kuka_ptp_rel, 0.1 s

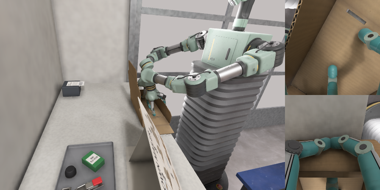R joints 51 49 -69 108 -158 114 55, 432 -288 26, 0 -10 -99, -79 61 -7, 3, tips 0 -10 142, 5 -1 142, -12 6 143. L joints 65 -6 -86 64 -138 114 87, 418 -93 25, -29 4 -96, 56 82 -14, 87, tips 0 53 147, 48 -28 146, -40 -23 146. Torso joints 465. Base. Camera 861 666 549, -37 -82 -44, -92 37 8

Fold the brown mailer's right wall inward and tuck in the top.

R: PTP_REL {A1 0.16, A2 0.14, A3 0.03, A4 0.05, A5 0.13, A6 0.10, A7 -0.14}
R: GRIP(22.1)
L: PTP_REL {A1 0.72, A2 0.38, A3 0.15, A4 1.14, A5 0.26, A6 0.76, A7 0.34}
L: GRIP(87.9)
